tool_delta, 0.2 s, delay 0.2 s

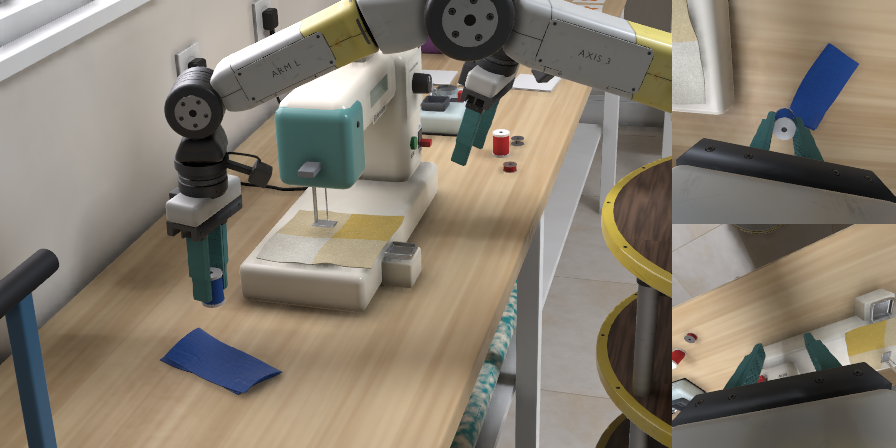R 171 651 1647, -27 95 14, -45 0 -89, 64. L -211 704 1329, -5 100 2, -45 0 -89, 29. Camera 1586, -2 42 91, 100 6 0

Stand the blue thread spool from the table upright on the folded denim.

R500500500 L553558499498500470490
